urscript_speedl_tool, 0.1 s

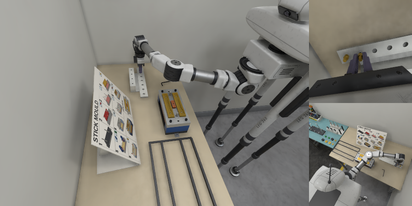R -69 668 926, 0 100 0, 16 0 -99, 14. Base. Camera 1564, 4 74 67, 100 -5 0

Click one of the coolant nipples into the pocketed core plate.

speedl(in_tool([-0.001, -0.001, -0.146, 0.00, 0.00, 0.00]), a=5)
rq_move(254)
set_base([0.000, 0.000, 0.00])
